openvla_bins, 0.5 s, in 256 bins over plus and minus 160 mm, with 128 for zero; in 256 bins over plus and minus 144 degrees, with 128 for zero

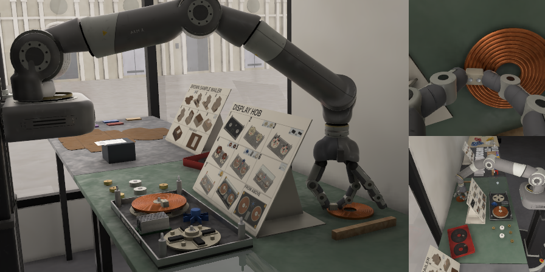R 339 170 1221, 2 98 19, 100 0 -9, 15, tips 0 -23 175, 30 112 167, 0 15 177, -30 113 167. Base. Camera 1292, -4 -98 -19

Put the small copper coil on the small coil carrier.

127 106 124 128 128 128 1 128 128 128 128 121 131 128 128 128 128 118 133 128 128 128
